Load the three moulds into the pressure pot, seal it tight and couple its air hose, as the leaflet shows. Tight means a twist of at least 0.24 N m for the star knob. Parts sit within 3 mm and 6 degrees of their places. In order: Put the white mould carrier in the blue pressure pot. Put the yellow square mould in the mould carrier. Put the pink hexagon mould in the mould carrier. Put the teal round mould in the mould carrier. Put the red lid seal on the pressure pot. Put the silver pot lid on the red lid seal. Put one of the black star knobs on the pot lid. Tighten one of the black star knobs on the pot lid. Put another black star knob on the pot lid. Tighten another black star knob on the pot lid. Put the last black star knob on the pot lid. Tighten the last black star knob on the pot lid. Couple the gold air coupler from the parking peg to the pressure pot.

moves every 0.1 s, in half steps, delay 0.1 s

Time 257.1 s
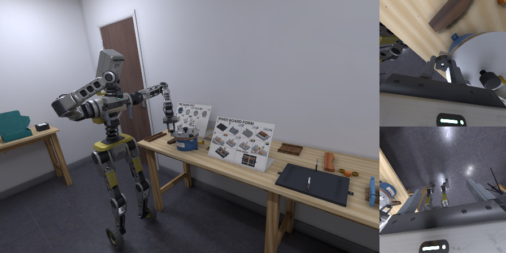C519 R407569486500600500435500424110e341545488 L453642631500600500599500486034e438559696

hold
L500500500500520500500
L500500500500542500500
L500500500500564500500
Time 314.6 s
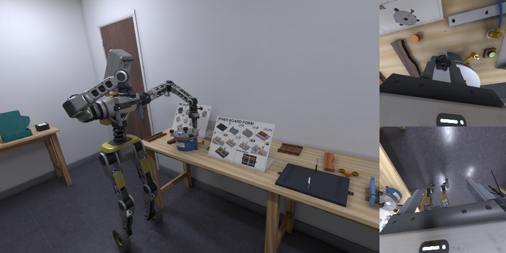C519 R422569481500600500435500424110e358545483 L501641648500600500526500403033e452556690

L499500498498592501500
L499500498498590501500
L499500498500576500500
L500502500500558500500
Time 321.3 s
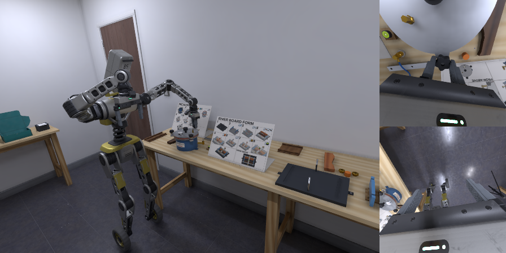C519 R422569481500600500435500424110e358546483 L501641648500600500466500594033e452554690

L497502499500592500500
L497502499500592500500
L498502501500592500500
L500502500500592500500
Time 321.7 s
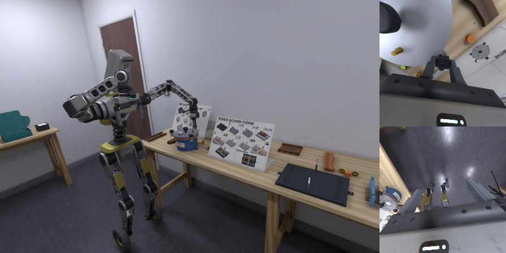C519 R422569481500600500435500424110e358546483 L501641648500600500534500594033e452554690

L500502500500592500500
L500502500500594500500
L500502500500594500500
L500502500500592500500
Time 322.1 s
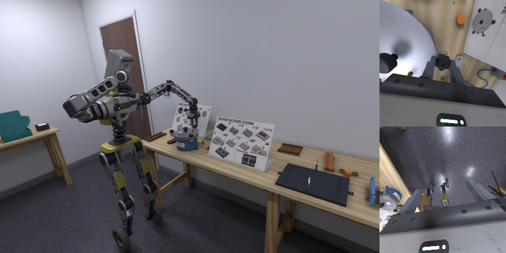C519 R422569481500600500435500424110e358546483 L501641648500600500587500550033e452555690

L500502500500592500500e497508504
L500502500500592500500
L500502500500592500500
L500502500500592500500
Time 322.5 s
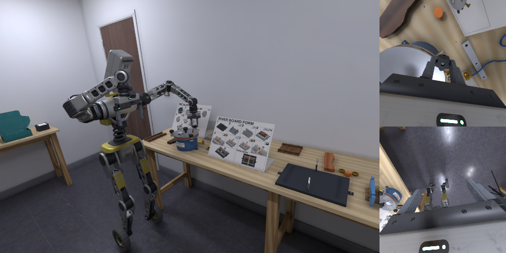C519 R422569481500600500435500424110e358546483 L501641647500600500600500491033e452556690

L501502502500592500500
L501502502500592500500
L500502500500592500500
L500502500500592500500
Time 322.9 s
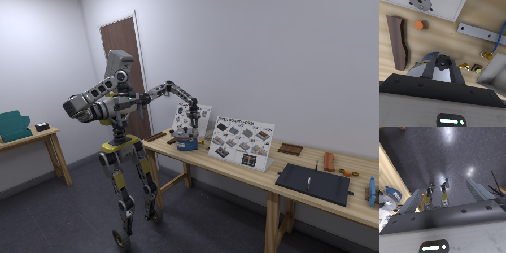C519 R422569481500600500435500424110e358546483 L501641647500600500571500429033e452556691

L500502500500594500500
L500502500500594500500
L500502500500592500500
L500502500500592500500
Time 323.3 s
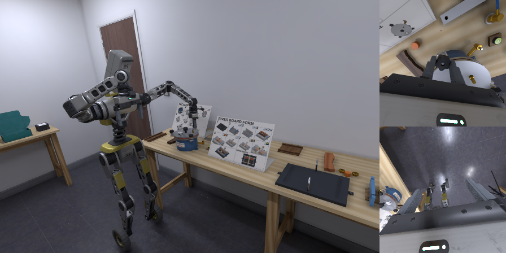C519 R422569481500600500435500424110e358546483 L501641648500600500500500400033e452556691

L500502500500584500500
L500502500500568500500
L500502500500546500500
L500502500500522500500
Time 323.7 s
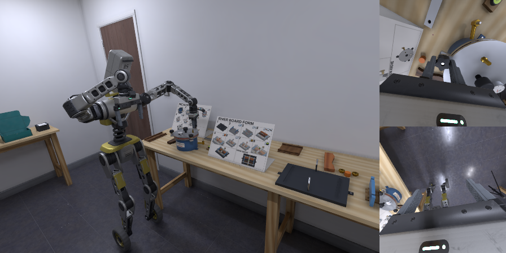C519 R422569481500600500435500424110e358546483 L501641648500600500451500413033e451556691

hold
hold
L499502498500498500517
hold
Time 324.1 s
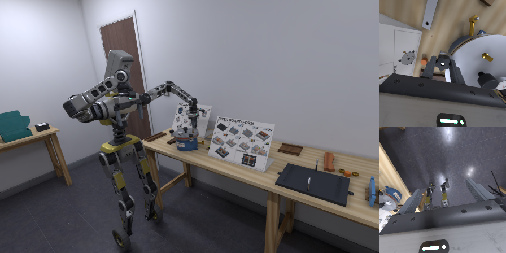C519 R422569481500600500435500424110e358546483 L501641648500600500448500414041e451556691

L502500499
hold
hold
L500500500
L500500500500494500500
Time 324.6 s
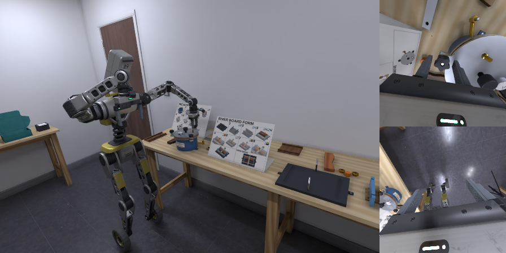C519 R422569481500600500435500424110e358546483 L501642648500600500449500414050e452557691

L500500500500470500500
L501500502500440500500
L501500502500416500500
L500500500500404500500
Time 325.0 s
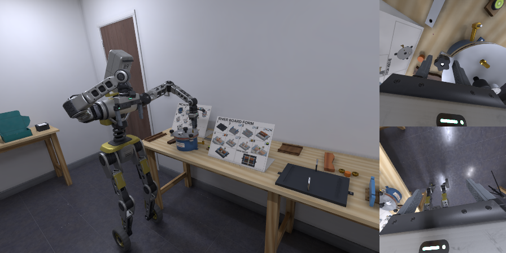C519 R422569481500600500435500424110e358546483 L501642648500600500470500405050e452556691

L499500498500398500500
L499500498500396500500
L500500500500396500500
L500500500500396500500
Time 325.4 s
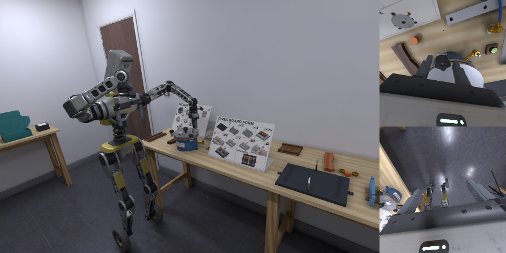C519 R422569481500600500435500424110e358546483 L501642647500600500552500414050e452556690

L501500502500396500500e499502503
L501500502500396500500
L500502500500396500500
L497502499500396500500
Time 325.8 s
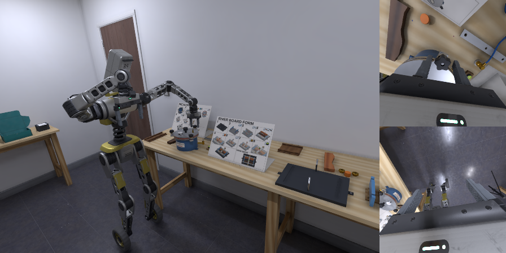C519 R422568481500600500435500424110e358545483 L501642648500600500597500476050e452556690

L500500500500396500500
L500498500500396500500
L500500500500396500500
L500500500500396500500
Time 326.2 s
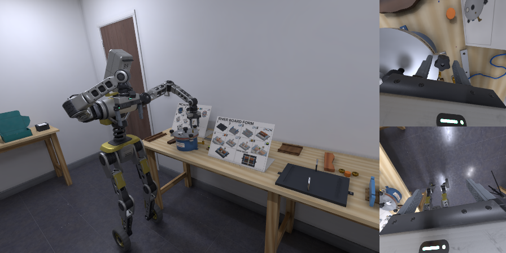C519 R422569481500600500435500424110e358545483 L501642648500600500585500552050e452555690

L500500500502396499500
L502498499502396499500
L500500500500396500500
L500500500500396500500
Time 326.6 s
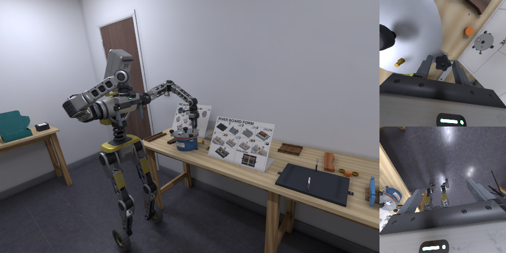C519 R422569481500600500435500424110e358545483 L501642648500600501533499594050e452555690

L500500500500396500500
L500500500500398500500
L500500500500398500500e498502501
L500500500500396500500
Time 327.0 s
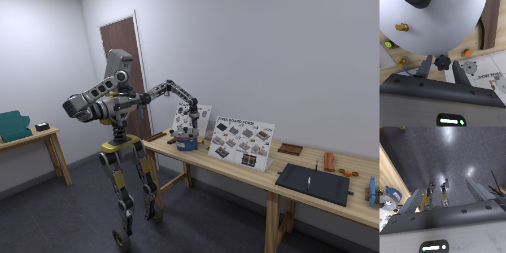C519 R422569481500600500435500424110e358545483 L501642648500600500457500590050e452554690

L500500500500396500500
L500500500500396500500
L500500500500396500500
L500500500500398500500
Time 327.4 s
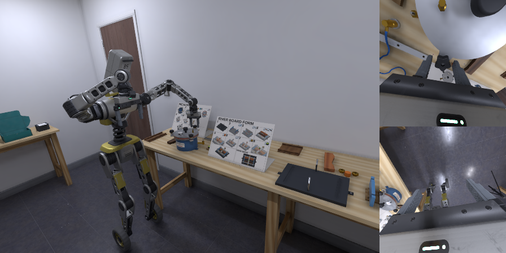C519 R422568481500600500435500424110e358546483 L501642648500600500403500524050e452554689

L500500500500410500500
L500500500500426500500
L500500500500456500500
hold
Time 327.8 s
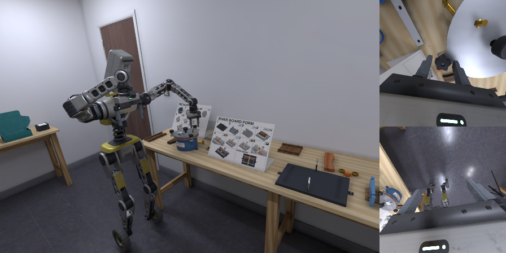C519 R422569481500600500435500424110e358546483 L501642648500600500407500463050e452553689

hold
hold
L500500500500500500460
L500500500500500500460
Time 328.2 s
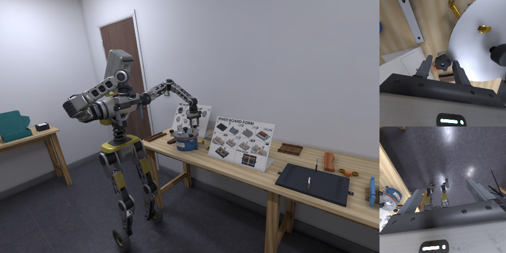C519 R422569481500600500435500424110e358546483 L501642648500600500408500461050e452553689

L500500500500500500465
hold
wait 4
L500500500500526500500
L500500500500552500500
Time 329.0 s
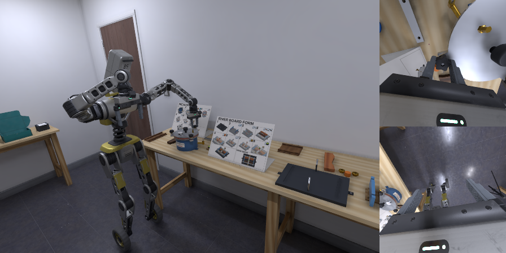C519 R422569481500600500435500424110e358546483 L501642648500600500408500461033e452553689

L500500500500560500500
L500500500500560500500
L500500500500560500500
L500500500500560500500
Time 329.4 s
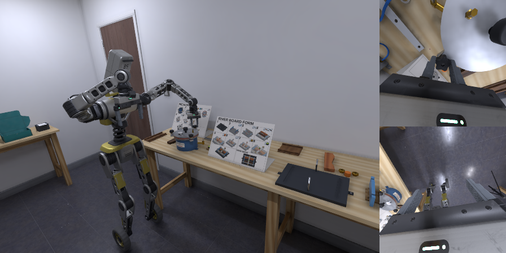C519 R422569481500600500435500424110e358546483 L501642648500600500400500507033e452553689

L500500500500560500500
L500498500500560500500
L500498500500562500500
L500500500500562500500
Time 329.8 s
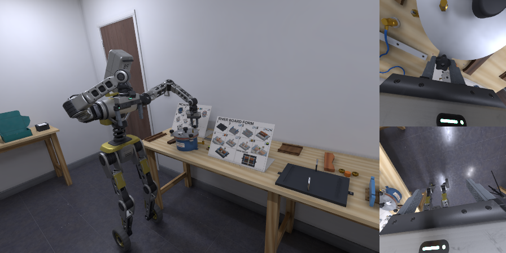C519 R422569481500600500435500424110e358546483 L501642648500600500414500550033e452554689

L500498500500560500500
L500498500500558500500
L500498500500546500500
L500500500500534500500
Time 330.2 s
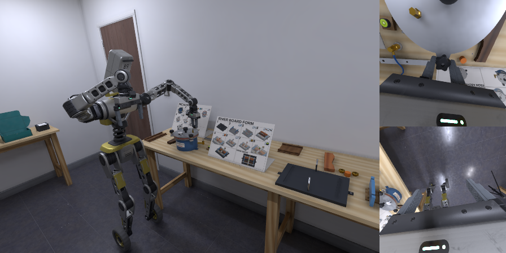C519 R422569481500600500435500424110e358546483 L501642648500600500444500583033e452554690

L500500500500524500500
L500500500500518500500
L500500500500512500500
L500500500500508500500
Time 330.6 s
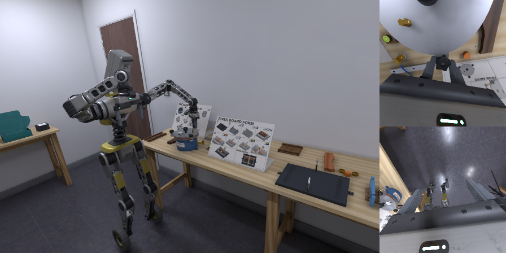C519 R422569481500600500435500424110e358546483 L501642648500600500459500591033e452554690

hold
hold
L500500500500518500500
L500500500500538500500
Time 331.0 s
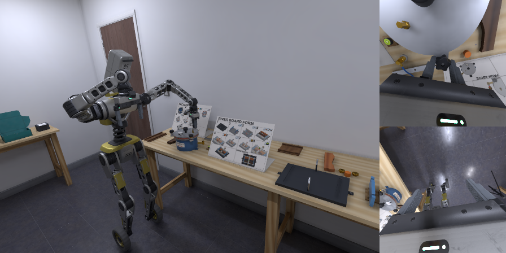C519 R422569481500600500435500424110e358546483 L501642648500600500461500592033e452554690

L500500500500544500500
L501500502500544500500
L501500502500544500500
L500500500500544500500
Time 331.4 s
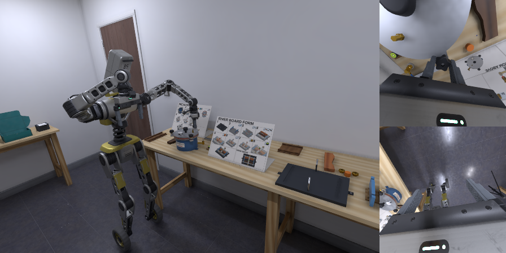C519 R422569481500600500435500424110e358546483 L501642648500600500495500600033e452554690

L500500500500538500500
L500500500500530500500
L500500500500522500500
L500500500500518500500
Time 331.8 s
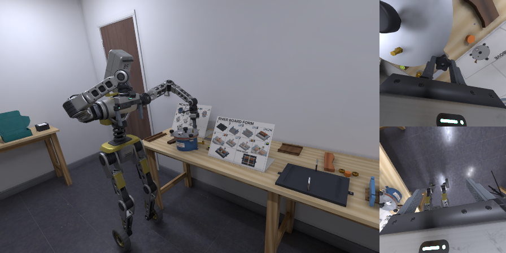C519 R422569481500600500435500424110e358546483 L501642648500600500519500598033e452555690

L500500500500514500500
L500498500500508500500
L500498500500504500500
hold
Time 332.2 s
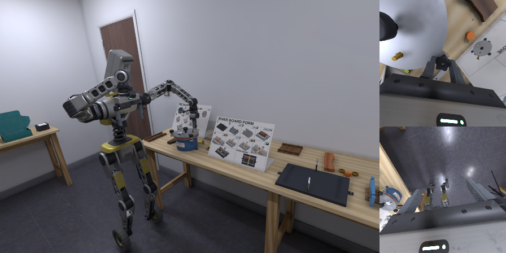C519 R422569481500600500435500424110e358546483 L501642648500600500528500596033e452555690

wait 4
L501496497
hold
hold
hold
L500496500500520500500
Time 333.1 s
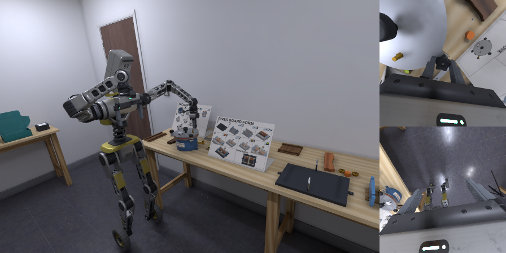C519 R422568481500600500435500424110e358546483 L501642648500600500529500596033e452555690

L500496500500538500500
L502496499500544500500
L502496499500544500500
L502496499500538500500
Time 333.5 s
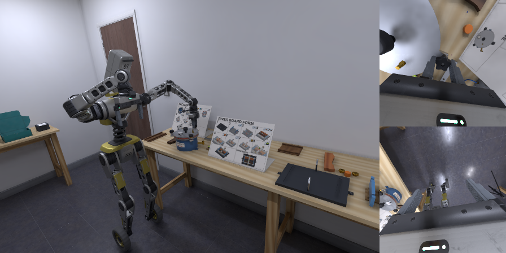C519 R422568481500600500435500424110e358546483 L501642648500600500555500583033e452555690

L500498500500532500500
L500498500500526500500
L500496500500520500500
L500496500500516500500
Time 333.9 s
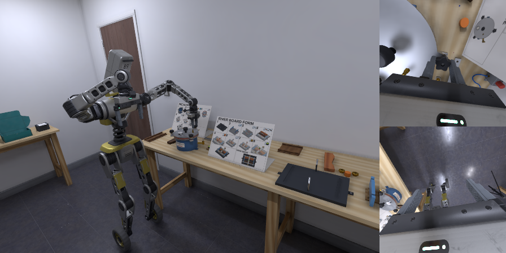C519 R422569481500600500435500424110e358546483 L501642648500600500568500573033e452555690

L500496500500512500500
hold
hold
L500496500500508500500
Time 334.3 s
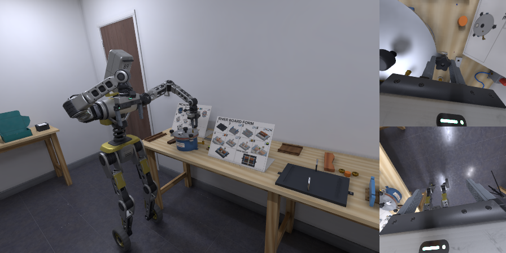C519 R422569481500600500435500424110e358546483 L501642648500600500572500569033e452555690

L502496499500512500500
L500496500500516500500
L500496500499516498500
L500496500500514500500
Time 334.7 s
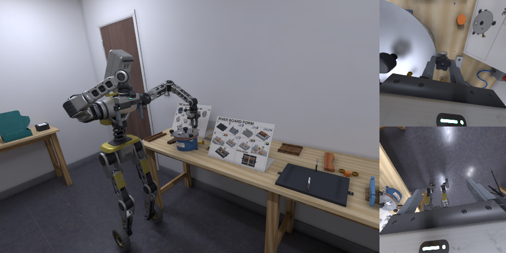C519 R422569481500600500435500424110e358546483 L501642648500600500577500564033e452555690

L500496500500516500500
L500496500500516500500
L500496500500514500500
L500496500500510500500
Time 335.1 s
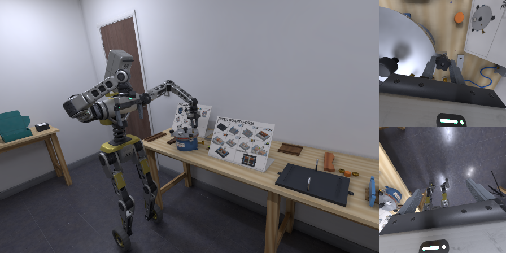C519 R422569481500600500435500424110e358546483 L501642648500600500582500558033e452555690

hold
hold
L500496500500504500519
hold
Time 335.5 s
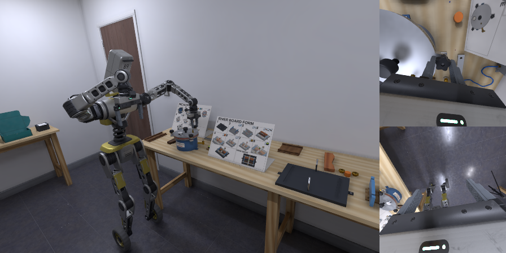C519 R422569481500600500435500424110e358546483 L502641648500600500583500556051e452555690

hold
L500502500500502500500
hold
hold
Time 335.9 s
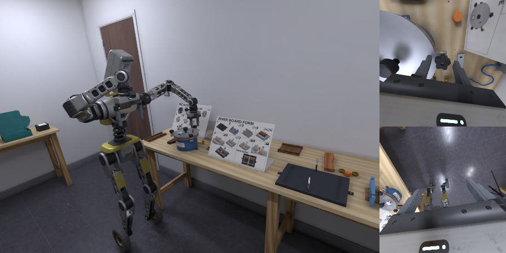C519 R422569481500600500435500424110e358546483 L502641648500600500584500555052e452555690

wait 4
L498502501
hold
L500500500
hold
hold
L500484500500496500500
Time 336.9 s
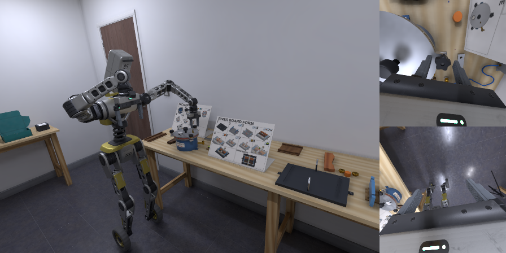C519 R422569481500600500435500424110e358546483 L501641648500600500584500555052e452555690

L498466501500490500500e490488506
L493448499500484500500
L486442499501478502500
L472456495502472503500
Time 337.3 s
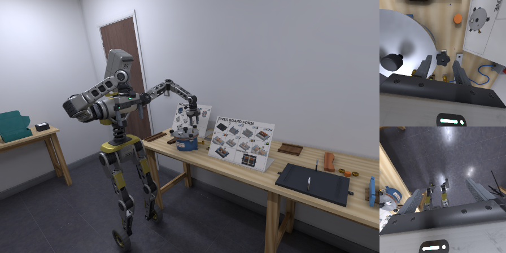C519 R422568481500600500435500424110e358545483 L500633648500600500578500562052e449550691

L459478493502468503500
L451492495503466505500
L448496497503464505500
L449496494503464505500
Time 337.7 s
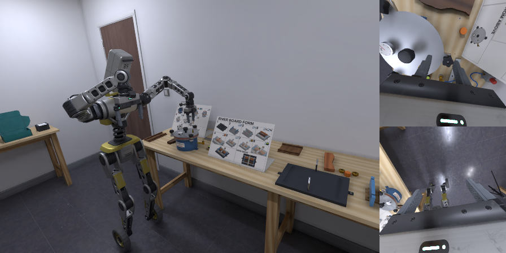C519 R422569481500600500435500424110e358545483 L491628647497600502561500579052e445543691

L449496492503464505500
L450496493503464505500
L450496493503466505500
L451496491503466505500
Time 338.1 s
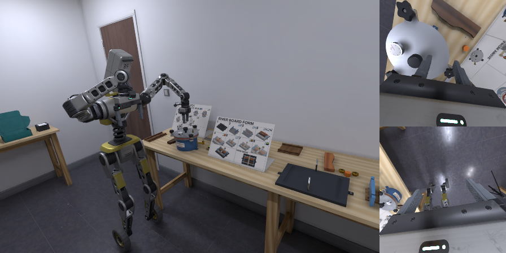C519 R422569481500600500435500424110e358545483 L482628645493600503540500592052e442539691

L450498489500466504500
L454500484500464504500
L456500479501464506500
L459502472500466504500
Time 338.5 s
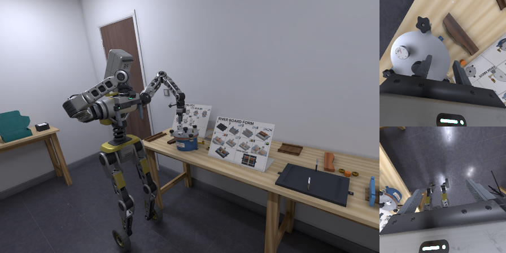C519 R422569481500600500435500424110e358545483 L470627642489599501511500599052e439534690

L461506471498466505500
L461506471498464505500
L461506471498464505500
L464506472500468504500
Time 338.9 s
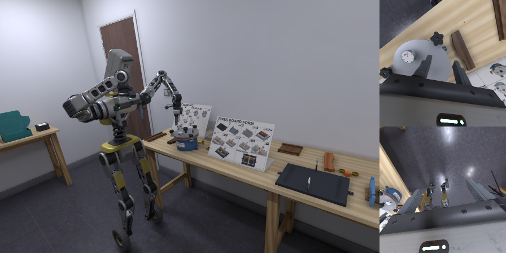C519 R422569481500600500435500424110e358545483 L461628636485599497484500599052e439533689

L468506476500474504500
L477504483499480503500
L484502488498486501500
L492500493
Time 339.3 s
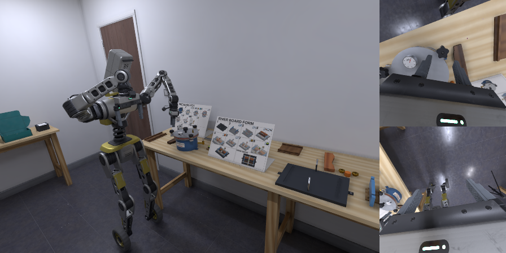C519 R422569481500600500435500424110e358545483 L455629632484599494466500594052e440533688

L496500497500498500500
hold
hold
L500506500500500500495
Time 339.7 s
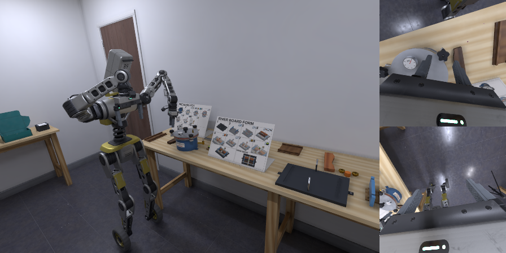C519 R422569481500600500435500424110e358545483 L454629631484599494464500593052e440533688

L498514501
L497524499
L495530498
L496532500
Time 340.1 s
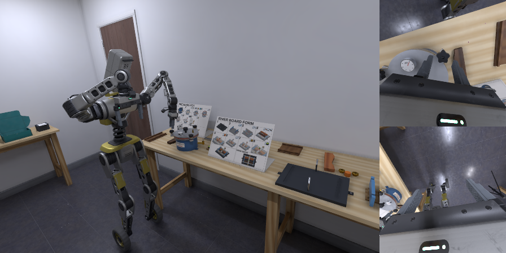C519 R422569481500600500435500424110e358545483 L453634631484598494464500593047e444536688

L496530500
L498528501
L497524499
L497518499
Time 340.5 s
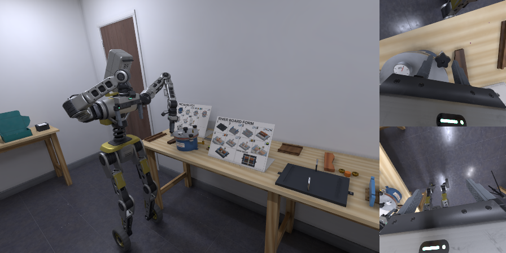C519 R422569481500600500435500424110e358545483 L453640631484598494464500593047e447540687

L497512499
L498506501
hold
hold
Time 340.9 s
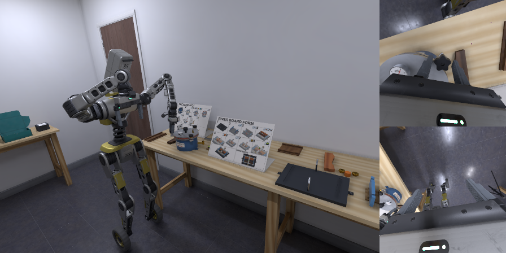C519 R422569481500600500435500424110e358545483 L452642631484599494464500593047e448541687

hold
L499500498500488500503
L498502497500476500500
L498502497500472500496
L502500499500472500500
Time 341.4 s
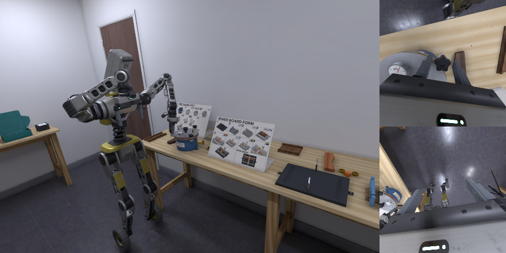C519 R422569481500600500435500424110e358545483 L452642630485599492456500590050e448540687

L502500499
L500500500500494500506
hold
L500500500500500500460
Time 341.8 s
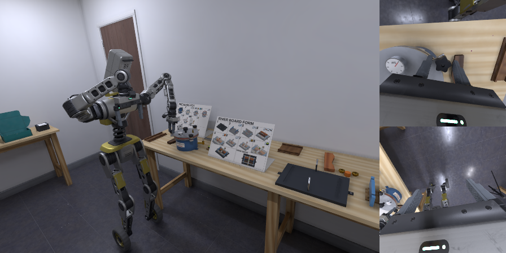C519 R422569481500600500435500424110e358545483 L452642630486599491445500583046e448539687

L500500500500502500460
L500500500500502500490
L500500500500500500490
L500500500500500500490
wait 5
L500500500500506500500
L500500500500510500500
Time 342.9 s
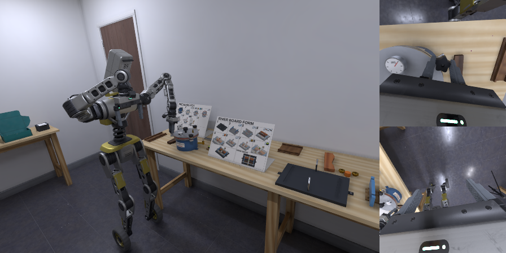C519 R422569481500600500435500424110e358545483 L452642630486599491445500584033e448540687

L500500500500512500500
L500500500500514500500
L500500500500514500500
L500500500500514500500
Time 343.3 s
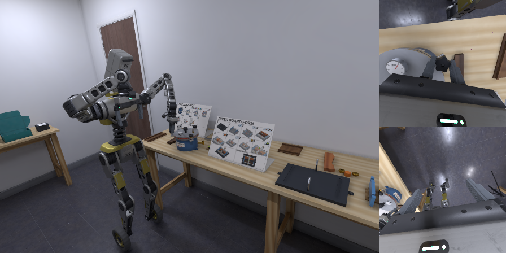C519 R422569481500600500435500424110e358545483 L452642630485599492452500588033e448540687

L500500500500514500500
L500500500500514500500
hold
hold
